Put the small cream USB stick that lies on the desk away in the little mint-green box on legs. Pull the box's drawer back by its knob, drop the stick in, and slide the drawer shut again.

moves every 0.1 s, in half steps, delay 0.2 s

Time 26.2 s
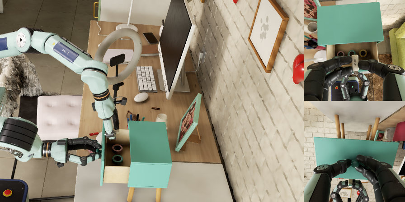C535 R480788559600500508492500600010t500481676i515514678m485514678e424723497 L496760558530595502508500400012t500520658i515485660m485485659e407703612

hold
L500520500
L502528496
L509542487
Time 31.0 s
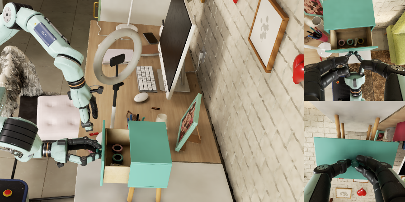C535 R481788559600500508492500600010t500481676i515514678m485514678e424723497 L472748556531595501505500400032t500528659i515473660m485474660e394682621

L416512547502506506500
L424514559502506506500
L425516565502506506500
L433520574502506506500
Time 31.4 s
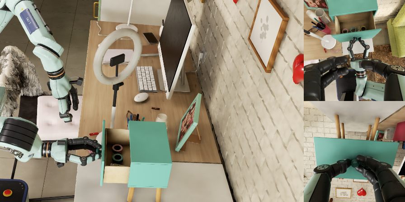C535 R481788559600500508492500600010t500481676i515514678m485514678e424723497 L450746566528596501501501400032t500528659i515473660m485474660e381668637

L441522578503506508500
L451520586503506508500
L461516591502506506500
L476514599502504506500
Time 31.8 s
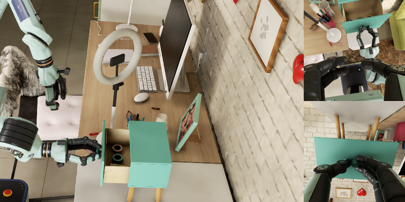C535 R481788559600500508492500600010t500481676i515514678m485514678e424723497 L437745582525597501496502400032t500528659i515473660m485474660e370661653

L487512601503504508500
L495514599503504508500
L498518596502504506500
L498518596502504506500
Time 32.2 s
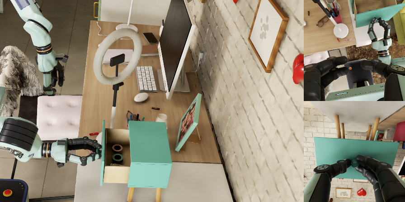C535 R481788559600500508492500600010t500481676i515514678m485514678e424723497 L433744603521598500492502400032t500528659i515473660m485474660e360658667

L497518599502504506500
L498518601502504506500
L499518598502504506500
L501520587502502506500
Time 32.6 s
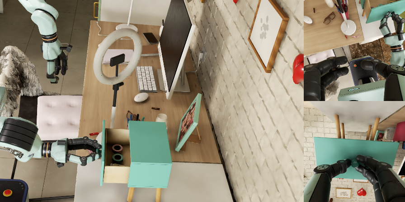C535 R481788559600500508492500600010t500481676i515514678m485514678e424723497 L432743624517598500489502401032t500528659i515473660m485474660e351657677

L504522573503502505500
L505524556
L504522536
L502522518500500500500
